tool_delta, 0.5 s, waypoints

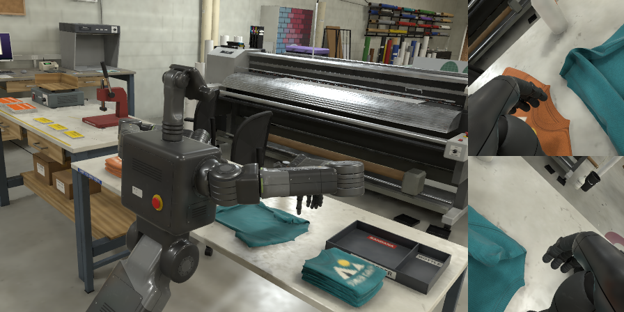R 310 665 1445, 1 100 0, 61 -1 79, 67, tips 15 6 124, 21 88 125, 4 87 126, -12 89 122, -28 90 109. L -25 671 1693, 0 100 0, -74 0 -67, 88, tips 15 5 124, 21 -99 126, 4 -98 125, -13 -99 122, -28 -98 106. Base. Camera 778, 2 31 95, 100 -6 0

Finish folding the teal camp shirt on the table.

R533482544501500503501t500500500i500501500m500500500r500500500l500500500 L543480539500500501507t500508498i500493499m500492500r500492499l500493496 B499500500
